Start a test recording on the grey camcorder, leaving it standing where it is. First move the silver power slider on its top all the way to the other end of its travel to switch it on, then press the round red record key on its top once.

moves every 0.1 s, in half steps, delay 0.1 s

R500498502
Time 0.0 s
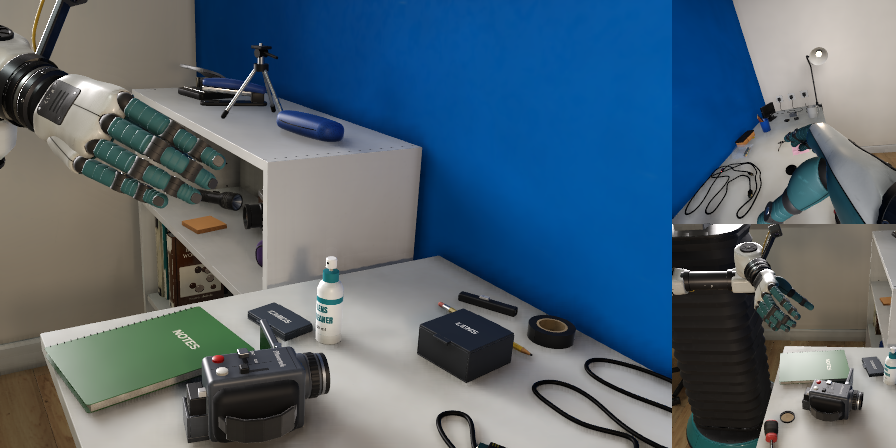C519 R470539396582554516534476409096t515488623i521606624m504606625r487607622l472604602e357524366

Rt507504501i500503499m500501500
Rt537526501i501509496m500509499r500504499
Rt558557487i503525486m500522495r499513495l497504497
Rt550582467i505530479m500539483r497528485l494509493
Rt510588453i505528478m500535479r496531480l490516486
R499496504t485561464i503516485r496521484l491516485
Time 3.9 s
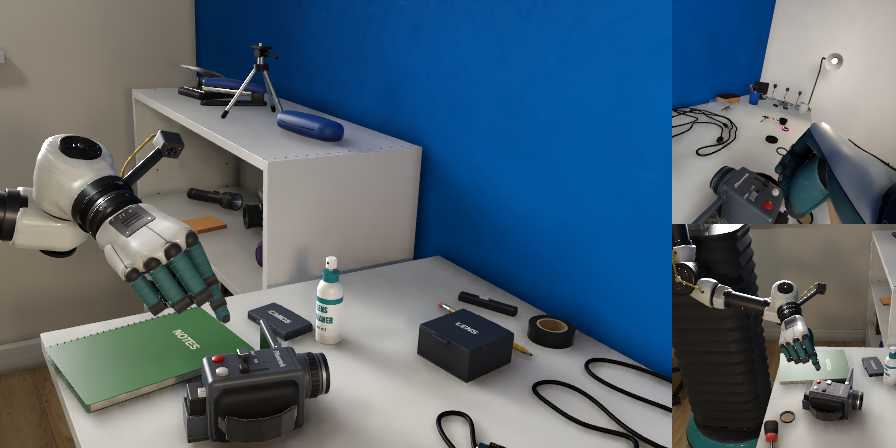C519 R473578403558581489543458420000t521544581i517548624m506544574r490540567l478539560e360540400

R509534544
R510538542
R507536533
R503534523
R503522509
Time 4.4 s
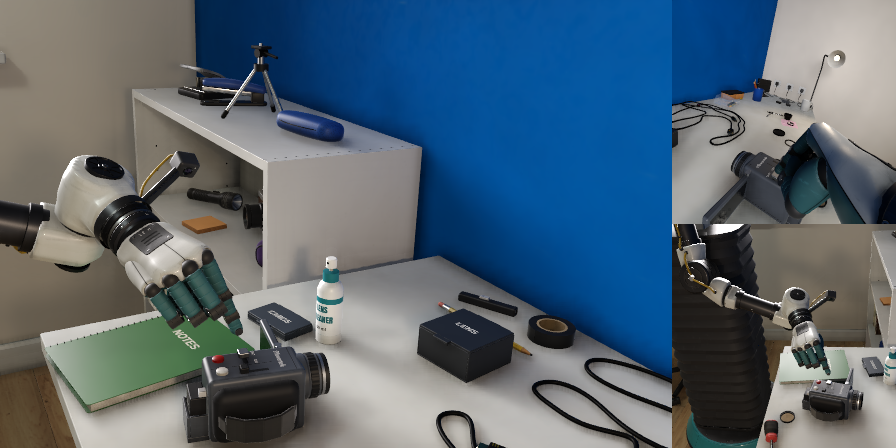C519 R475587412558581488543458420000t521544581i517548624m506544574r490540567l478539560e364541410

R502512498
R501502492
R502500490
R502498488
R504498486
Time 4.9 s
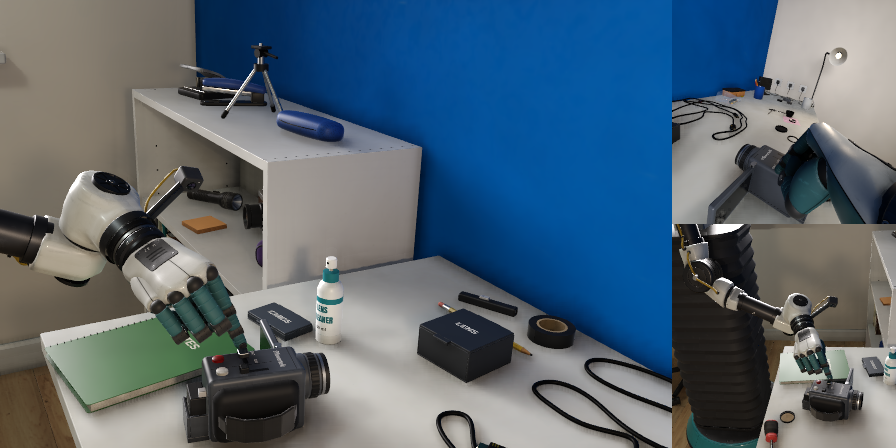C519 R476591412558581488543458420000t521544581i517547624m506544574r490540567l478539560e366541411

R504498486i500501500
R502496490
Ri500499500
R498494500i500501501
R496486501i500501501
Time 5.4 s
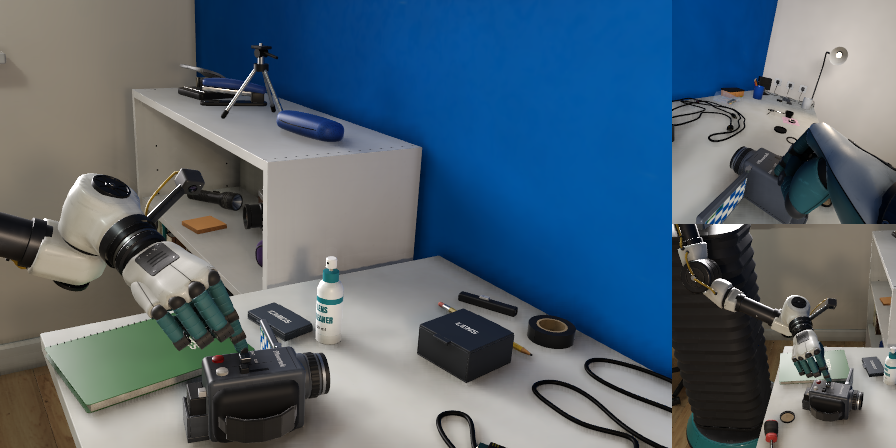C519 R477591409558581488543458420000t521544581i518545623m506544574r490540567l478539560e366540410

R490480502i499503501
R480480497i499503501
R471486489i500502501
R472492485
R480496489i500499500
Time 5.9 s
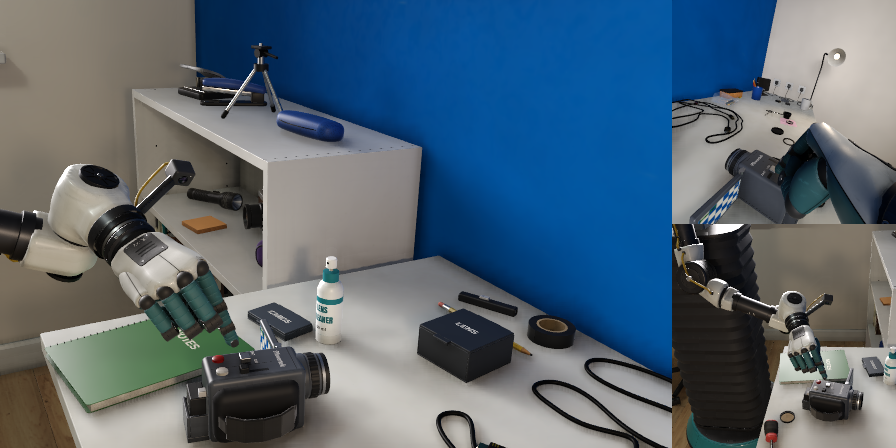C519 R474588408557581488543458420000t521544581i517548625m506544574r490540567l478539560e362541407

R489498494
hold
hold
hold
R501506504
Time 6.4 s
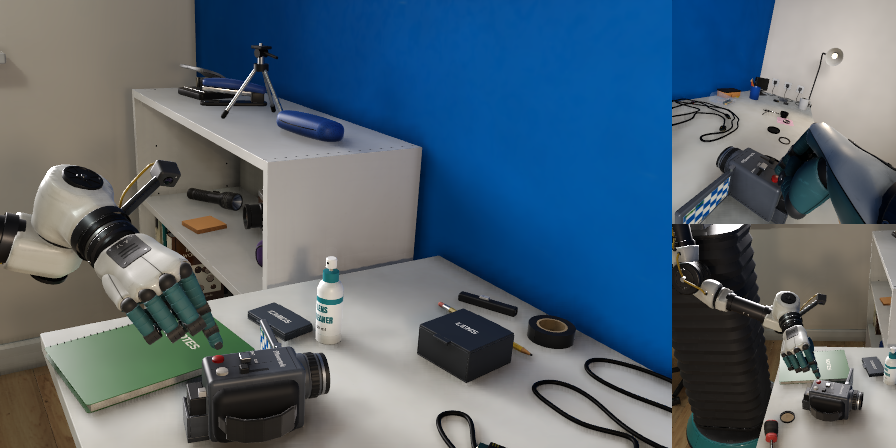C519 R471588406558581488543458420000t521544581i517547624m506544574r490540567l478539560e360541405

R501514504
R501516504
R500512502498500500500
R498508502
R498504502
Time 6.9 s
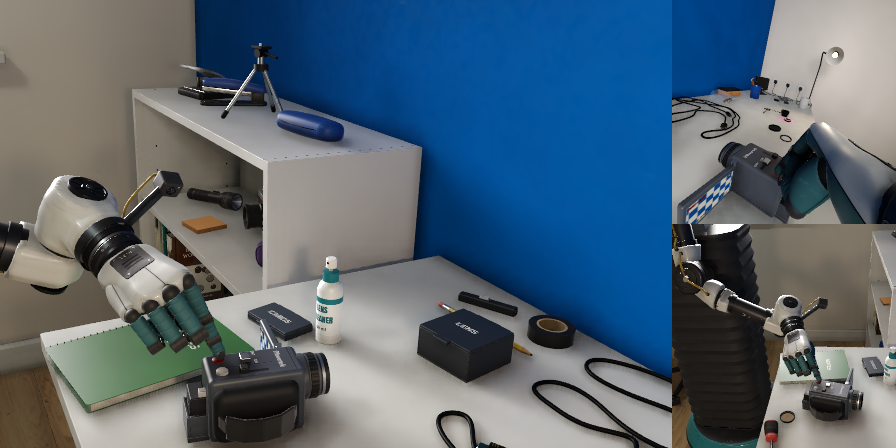C519 R471591407558581487543457420000t521544581i517547624m506544574r490540567l478539560e361541406

Ri500502501
R498500500
R498490500
R498476500
R494450501
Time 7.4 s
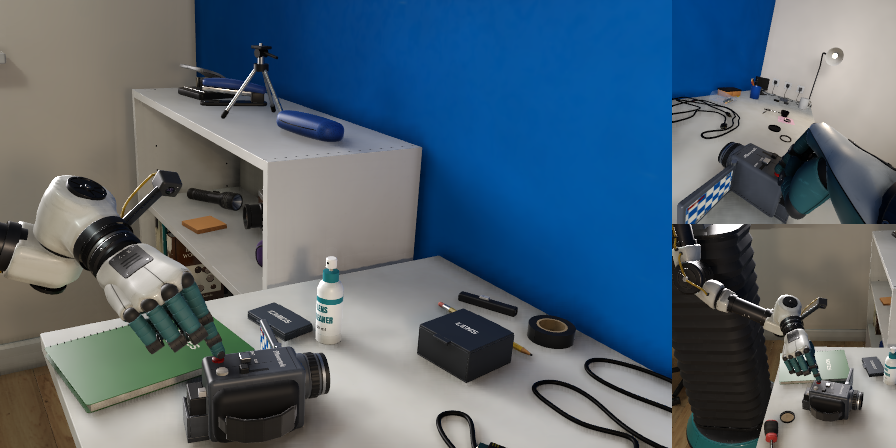C519 R471590407558581488543457420000t521544581i517548625m506544574r490540567l478539560e361541406

R485428504
R471414506i500499500
R455412505
R446422506
R448440506
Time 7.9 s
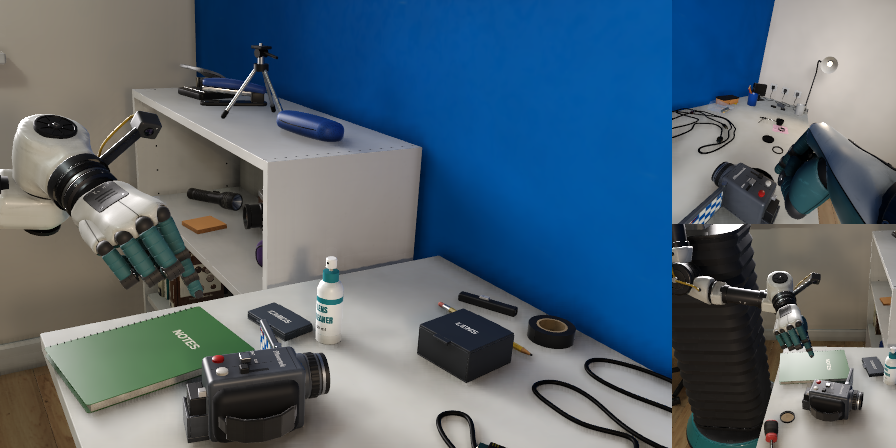C519 R464572407558581488543457420000t521544581i518547624m506544574r490540567l478539560e354541401

R467464505
hold
hold
hold
hold
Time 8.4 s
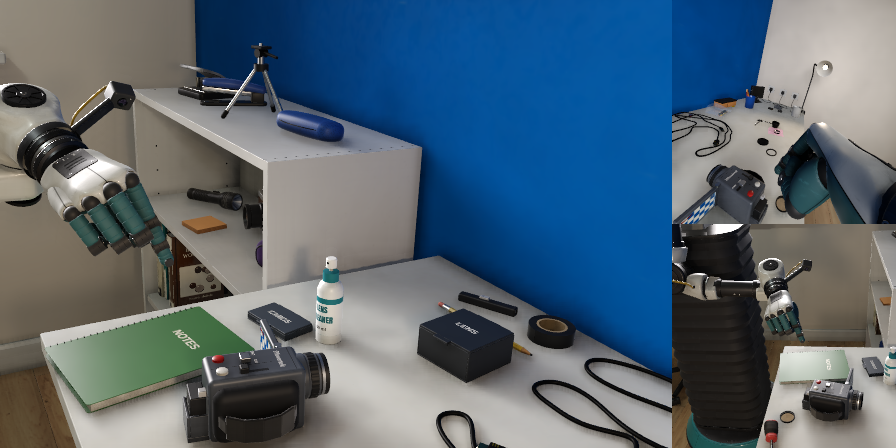C519 R459566408558581488543457420000t521544581i518547624m506544574r490540567l478539560e348541399

hold
R499498504
hold
R499498504
hold
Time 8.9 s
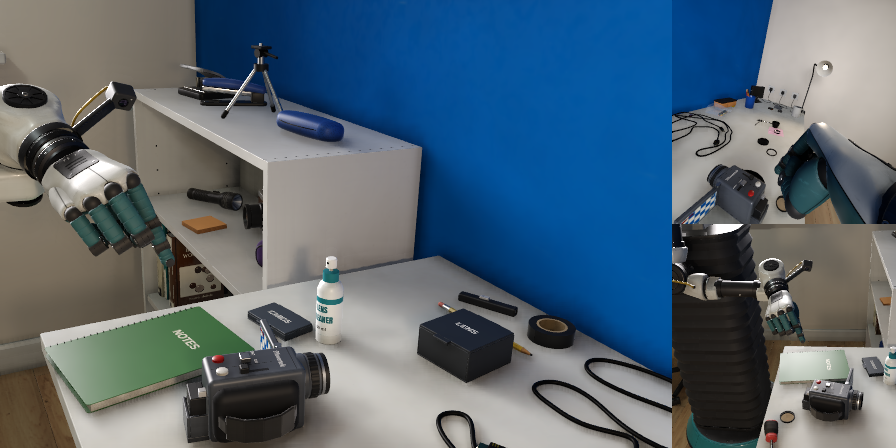C519 R459566408558581487543457420000t521544581i518547624m506544574r490540567l478539560e348542399

hold
hold
hold
hold
hold
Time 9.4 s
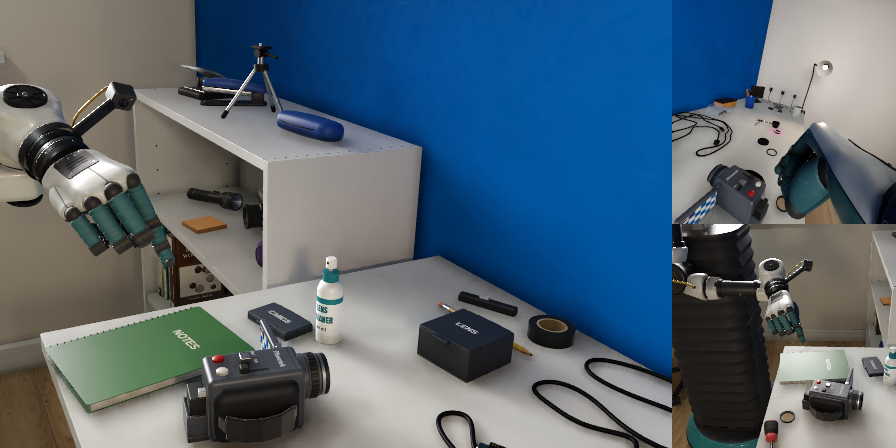C519 R459566408558581487543457420000t521544581i518547624m506544574r490540567l478539560e348542400

hold
hold
hold
hold
hold
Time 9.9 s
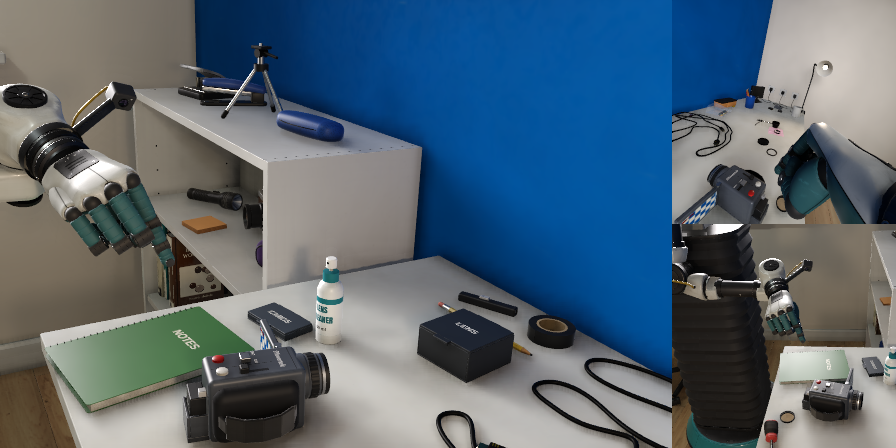C519 R459566408558581487543457420000t521544581i518547624m506544574r490540567l478539560e348542400

hold
hold
hold
hold
hold
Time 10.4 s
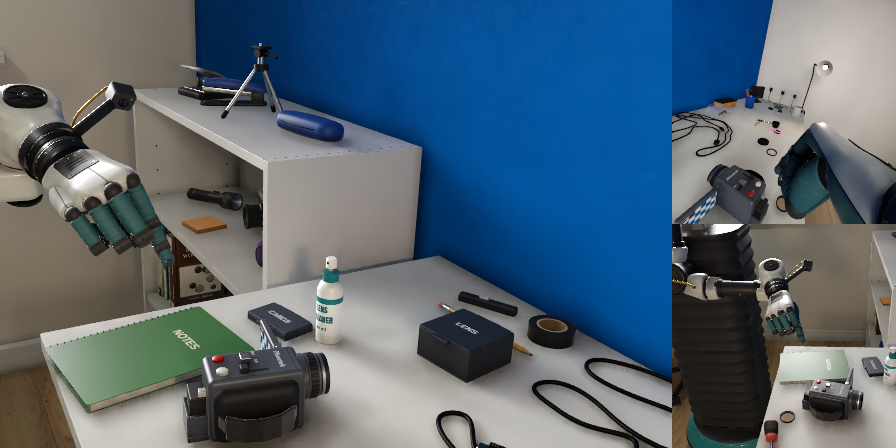C519 R459566408558581487543457420000t521544581i518547624m506544574r490540567l478539560e348542400

done
